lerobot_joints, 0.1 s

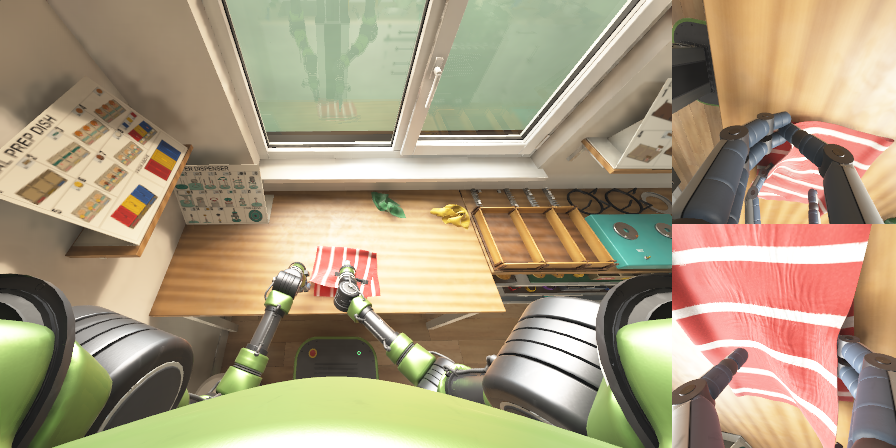R joints -42 -13 88 -56 -47 -95, 415 -33 817, 27 7 -96, -95 19 -26, 80, tips 0 -49 145, 12 48 146, -12 48 146. L joints -17 -21 104 -11 -44 -150, 377 124 845, 0 -14 -99, 100 7 -1, 0, tips 0 3 144, 12 -1 146, -12 -2 146. Torso joints 767. Base. Head 0 58. Camera 101 0 1758, 53 0 -85, 0 -100 0
{"right_j1.pos": -42.1, "right_j2.pos": -12.6, "right_j3.pos": 88.3, "right_j4.pos": -55.6, "right_j5.pos": -47.0, "right_j6.pos": -95.2, "right_grip.pos": 63, "right_thumb_x.pos": 0.0, "right_thumb_y.pos": -49.0, "right_thumb_z.pos": 145.4, "right_index_x.pos": 11.5, "right_index_y.pos": 47.7, "right_index_z.pos": 146.5, "right_middle_x.pos": -11.5, "right_middle_y.pos": 47.8, "right_middle_z.pos": 146.4, "left_j1.pos": -17.2, "left_j2.pos": -20.9, "left_j3.pos": 104.2, "left_j4.pos": -10.8, "left_j5.pos": -44.4, "left_j6.pos": -150.4, "left_grip.pos": 0, "left_thumb_x.pos": 0.0, "left_thumb_y.pos": 2.8, "left_thumb_z.pos": 143.8, "left_index_x.pos": 11.5, "left_index_y.pos": -1.4, "left_index_z.pos": 145.8, "left_middle_x.pos": -11.5, "left_middle_y.pos": -2.5, "left_middle_z.pos": 146.4, "t1.pos": 766.6, "forward.pos": 0.0, "left.pos": 0.0, "turn_left.pos": 0.0, "pan.pos": -0.1, "tilt.pos": 58.0}

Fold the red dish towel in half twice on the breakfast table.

{"right_j1.pos": -39.2, "right_j2.pos": -15.3, "right_j3.pos": 90.6, "right_j4.pos": -55.2, "right_j5.pos": -44.4, "right_j6.pos": -96.9, "right_grip.pos": 64, "right_thumb_x.pos": 0.0, "right_thumb_y.pos": -48.8, "right_thumb_z.pos": 145.4, "right_index_x.pos": 11.5, "right_index_y.pos": 47.7, "right_index_z.pos": 146.2, "right_middle_x.pos": -11.5, "right_middle_y.pos": 48.1, "right_middle_z.pos": 146.4, "left_j1.pos": -17.2, "left_j2.pos": -20.9, "left_j3.pos": 104.2, "left_j4.pos": -10.8, "left_j5.pos": -44.4, "left_j6.pos": -150.4, "left_grip.pos": 0, "left_thumb_x.pos": 0.0, "left_thumb_y.pos": -7.4, "left_thumb_z.pos": 138.9, "left_index_x.pos": 11.5, "left_index_y.pos": 7.1, "left_index_z.pos": 141.7, "left_middle_x.pos": -11.5, "left_middle_y.pos": 7.3, "left_middle_z.pos": 141.6, "t1.pos": 766.6, "forward.pos": 0.1, "left.pos": -0.1, "turn_left.pos": 0.0, "pan.pos": -0.1, "tilt.pos": 58.0}
